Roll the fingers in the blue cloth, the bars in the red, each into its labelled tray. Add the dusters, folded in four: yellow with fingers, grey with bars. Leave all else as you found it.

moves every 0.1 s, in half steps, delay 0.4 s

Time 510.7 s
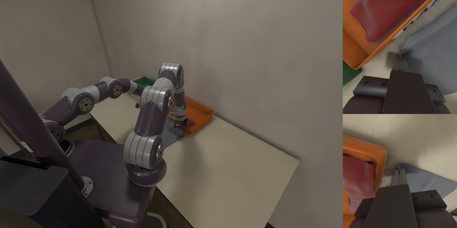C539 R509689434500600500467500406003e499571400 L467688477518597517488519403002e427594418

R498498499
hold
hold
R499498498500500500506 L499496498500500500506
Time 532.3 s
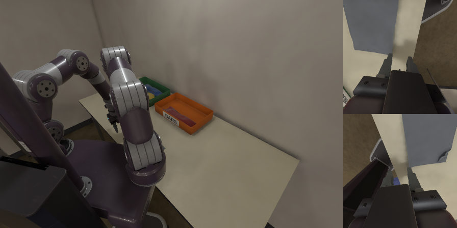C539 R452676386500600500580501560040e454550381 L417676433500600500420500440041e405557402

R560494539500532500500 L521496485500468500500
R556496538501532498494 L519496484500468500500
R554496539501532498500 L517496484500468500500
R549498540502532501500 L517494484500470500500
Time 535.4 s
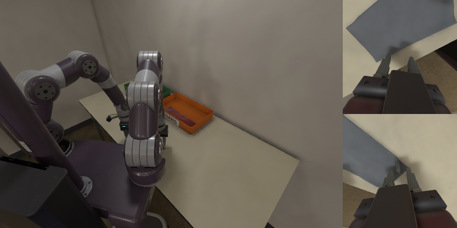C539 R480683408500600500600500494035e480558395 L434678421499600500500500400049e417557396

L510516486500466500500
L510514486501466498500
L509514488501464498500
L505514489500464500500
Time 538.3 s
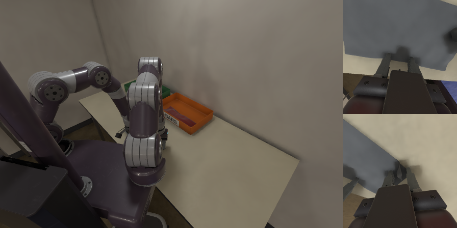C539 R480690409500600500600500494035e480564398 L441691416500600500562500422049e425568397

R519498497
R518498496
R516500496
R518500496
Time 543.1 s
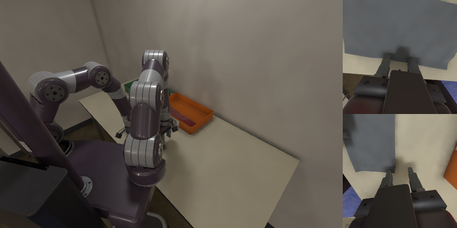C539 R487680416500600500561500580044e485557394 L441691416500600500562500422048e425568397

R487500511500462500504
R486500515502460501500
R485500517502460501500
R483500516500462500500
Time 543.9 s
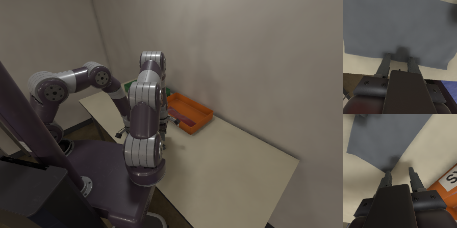C539 R483681421500600500504500600048e481559396 L441691416500600500562500422048e425568397

R480500520502462501496
R481502518500462500500
R478502519500462500500
R473506517502472501500
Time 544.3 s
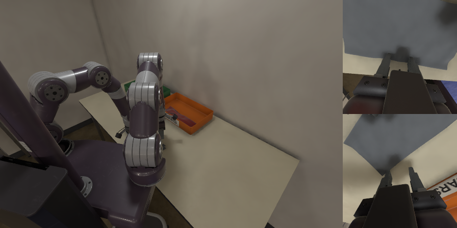C539 R480681425500600499479501598052e479560397 L441691416500600500562500422048e425568397

R465510515502482501500
R456512511500486500500
R453514506500486500500
R458514503502486501500
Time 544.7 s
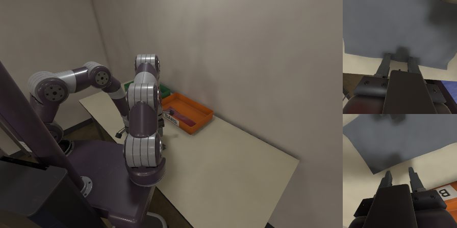C539 R476682429500600499453501588048e476562398 L441691416500600500562500422048e425568397

R469510500502488501500
R485504500
R496500501500498500500
hold
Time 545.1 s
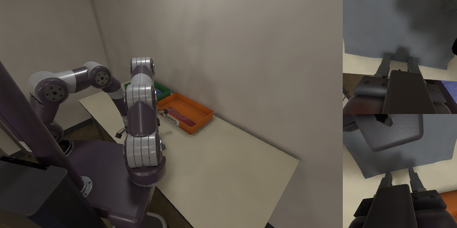C539 R467684432500600499442501582048e470565400 L441691416500600500562500422048e425568397

hold
hold
R499506496
R497514495
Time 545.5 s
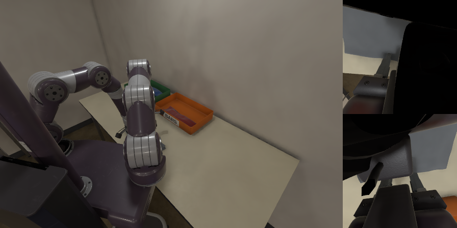C539 R463686432500600500438500578048e467567400 L441691416500600500562500422048e425568397

R497518495
R499514498502500501500
R501510496 L501502498
R501508496
R499506496 L499504498
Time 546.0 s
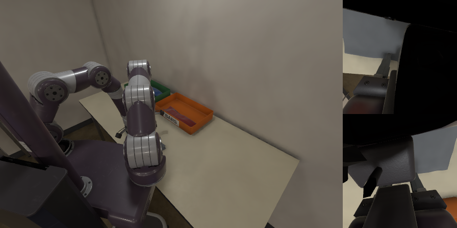C539 R463688432500600500438500578048e467568401 L441691416500600500562500422048e425568397

R499504498
hold
R499502498
hold
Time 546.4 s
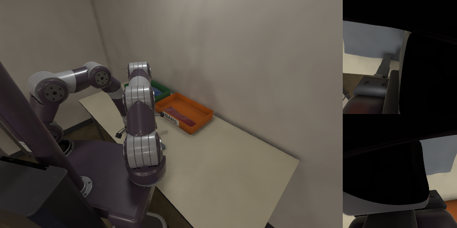C539 R463691431500600500438500578048e467570401 L441691416500600500562500422048e425568397

R499502498499500502493 L499506498500500500493
hold
hold
hold
R501502498500500500493 L499506498499500502493
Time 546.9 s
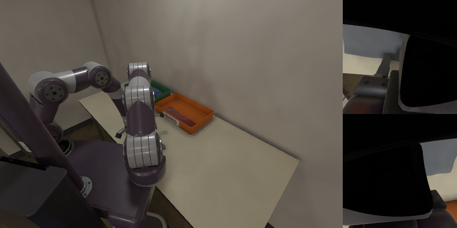C539 R463691431500600501438500578048e467570401 L441691416500600500562500422048e425568397

hold
hold
hold
R501502498500500500494 L499506498500500500494
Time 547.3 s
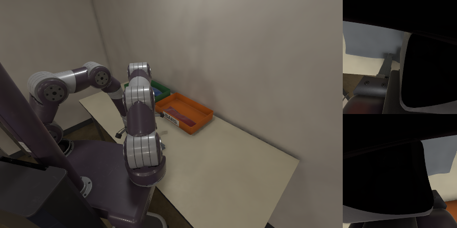C539 R463691431500600500438499578034e467570401 L441691416500600500562500422034e425568397

hold
hold
hold
R499502498500500500493 L498506499499500502493
hold
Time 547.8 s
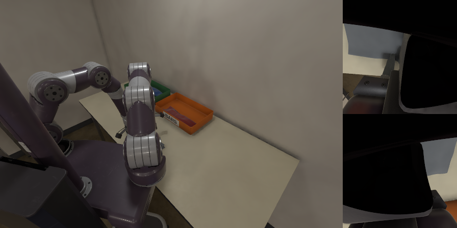C539 R463691431500600500438499578028e467570401 L441691416500600500562500422028e425568397

hold
L499506498500500500500
R501502498500500500494 L499504498500500500494
hold
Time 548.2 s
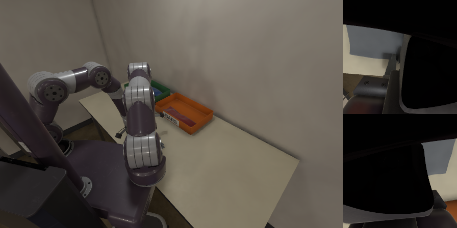C539 R463691431500600501438499578021e467570401 L441691416500600500562500422022e425568397

hold
hold
R499502498500500500494 L499504498500500500493
hold
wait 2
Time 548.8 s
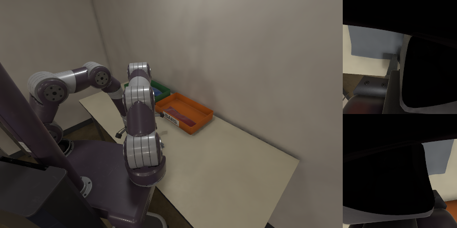C539 R463691431500600501438499578016e467570401 L441691416500600500562500422016e425568397

R501502498500500500496 L498504499499500502497
L498504499499500502497
hold
hold
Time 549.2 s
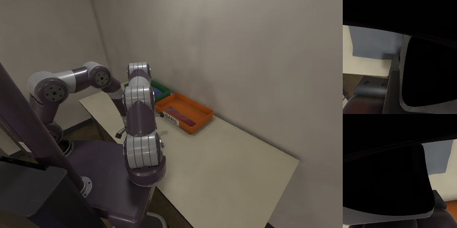C539 R463691431500600501438499578010e467570401 L441691416500600501562500422009e425568397

hold
hold
R500502500
hold
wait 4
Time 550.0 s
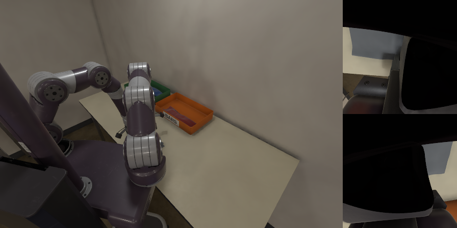C539 R463690431500600500438500578004e467570401 L441691416500600500562501422006e425568397

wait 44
R500488500 L499488498
R500472500 L499470498
R500464500500500500500 L500464500
R499466496 L499468498
R499474496 L499476498
R499484498 L501484498
L500492500
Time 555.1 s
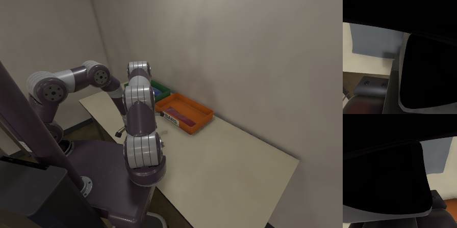C539 R463687432500600500438499578003e467567400 L441687416500600500562500422005e424564396

hold
hold
R501498498
hold
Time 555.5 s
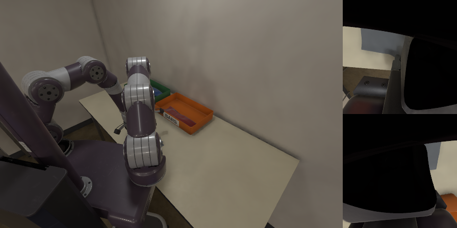C539 R463683431500600500438500578003e467564399 L441683416500600500562501422005e423562394

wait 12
R500482500 L501482496500502500500
R500468500500502500500 L502466494500504500500
R500458500500504500500 L501456496
R501456498500504500500 L501454498500504500500
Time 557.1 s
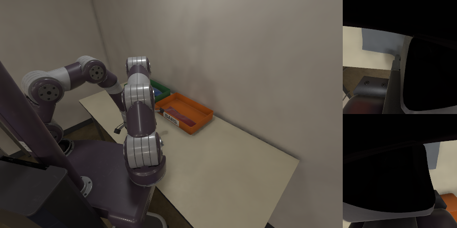C539 R463683432500600500438500578003e468564399 L441683416500600500562500422005e423562395

R501452498498504499500 L501452498
R500450500498504499500 L501450498500504500500
R501444498 L499444498
R501440498500502500500 L499438498498502499500
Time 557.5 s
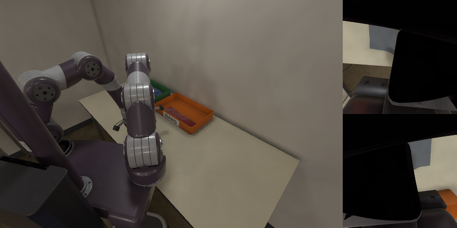C539 R463676432500600500439499579003e468560397 L441676416500600500561501421005e422557392

R501438498500502500500 L499440496498502501500
R501442498500504500500 L501444498499506502500
R502452499500514500500 L497454503499514502500
R504460499500524500500 L495462509500522500500
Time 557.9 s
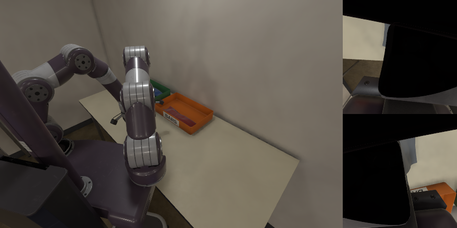C539 R463664432500600500441500581003e469550391 L441663416500600500559500419005e417547387

R504466499500528500500 L494468515502528501500
R505470497500528500500 L492470521502530501500
R507472496502530501500 L493470527501530502500
R507476496502530501500 L492472529501528502500
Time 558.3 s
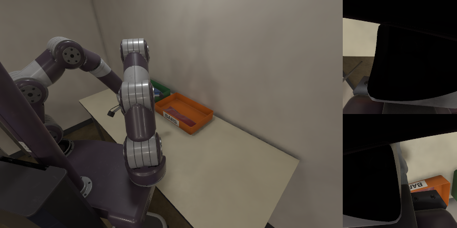C539 R464654432499600500447499585003e470545387 L441654416500600500553500415005e414542384

R506478500500528500500 L494476529502528501500
R504478501500528500500 L494478529502528501500
R503480503502528499500 L496482530502528501500
R505480503502528499500 L499482529502528501500
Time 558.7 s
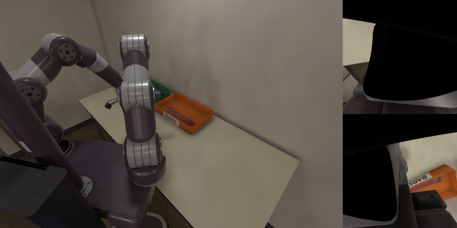C539 R465648431499600501466498594003e471541383 L440648421500600501534501406005e411540383

R503480505502528501500 L502482532502528501500
R503482505502528501500 L502482532502528501500
R503486505502528501500 L503484534504528501500
R502486507502528501500 L503486534504528501500
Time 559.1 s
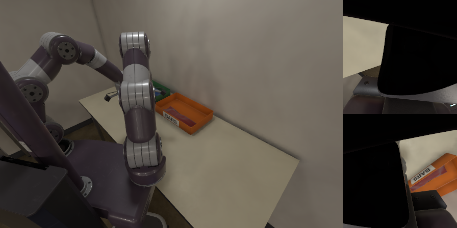C539 R466644432500600503489497599003e472539380 L439644429500600502511502401005e410539385

R502486509502528499500 L505488535504528499500
R502490509501526498500 L506490533502526499500
R501494504500516500500 L503492521502516501500
hold
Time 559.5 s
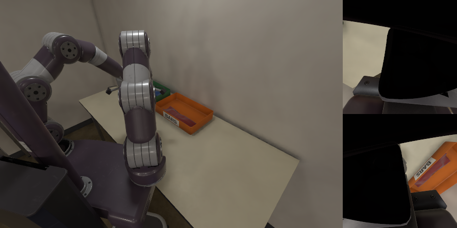C539 R467641434500600504509496599003e472538379 L440640436500600504491504401005e410540388

hold
hold
hold
hold
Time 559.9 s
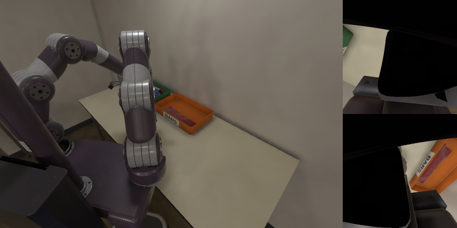C539 R467639436501600504522496598003e472538380 L440639441501600505478505403005e410541390

hold
B504502493
B510505481
B517509467
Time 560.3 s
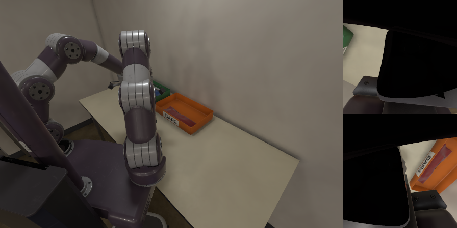C539 R467639435501600504521495598003e472538380 L440639441501600505478505402005e410541390

B524511455
B530514443
B534516435
B539517427
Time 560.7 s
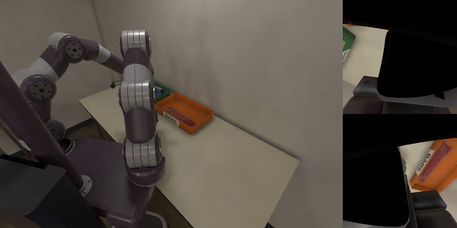C539 R470639436501600505525495597003e473538381 L444639443501600505475505403005e411541393

B541518424
B541518422
B540518423
B538517428
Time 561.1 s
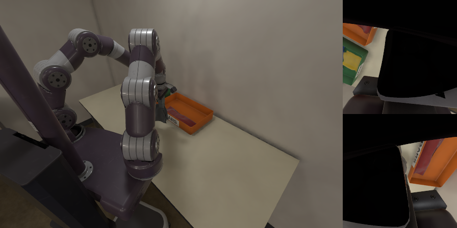C539 R486639442502600504541495591003e478538386 L461639453502600505459505409005e419541407

B534515436
B529513445
B523511457
B516508469
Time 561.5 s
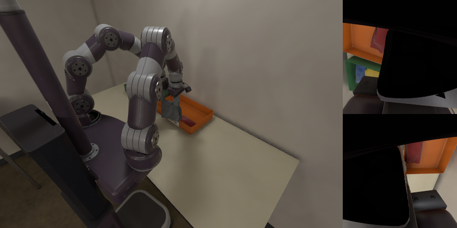C539 R510640445503600503562496578003e490538392 L488639462503600504438505422005e439541429

B509504483
hold
hold
hold
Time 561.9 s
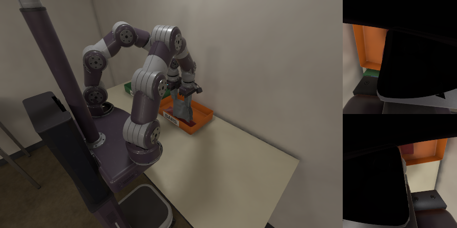C539 R523640444503600503572496569003e496537394 L504639463503600504428505431005e450541437

hold
hold
hold
hold
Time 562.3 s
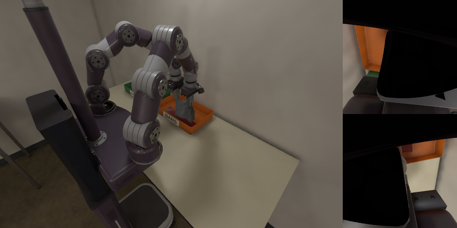C539 R524639443503600503573495568003e496537394 L505639463504600504427505432005e451541438

hold
hold
hold
hold
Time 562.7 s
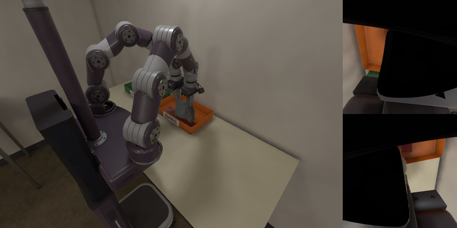C539 R524640444503600503573496568003e496538395 L505639463503600504427505432005e451541438

hold
hold
hold
hold
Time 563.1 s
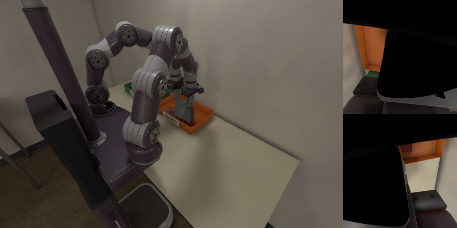C539 R524639443503600503573496568003e496538394 L505639463503600504427505432005e451541438

hold
hold
hold
hold
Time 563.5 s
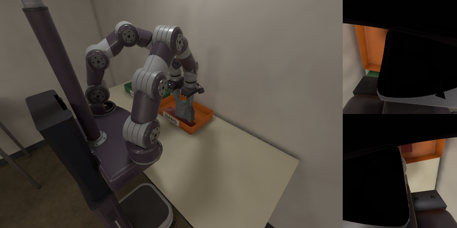C539 R524639443503600503573496568003e496538395 L505639463503600504427505432005e451541438

hold
hold
hold
hold
